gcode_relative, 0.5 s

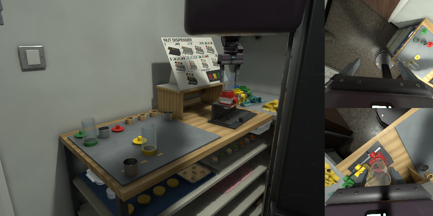R 87 -611 227, 0 0 -100, 84 54 0, 63. L 520 202 458, 0 0 -100, 0 -100 0, 110. Base. Camera 27 487 411, 33 -90 -30, -94 -34 -1

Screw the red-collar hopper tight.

T1 G91 G1 X0.3 Y0.3 Z-0.1 A0.2 B0.1 C-32.0 S51.6
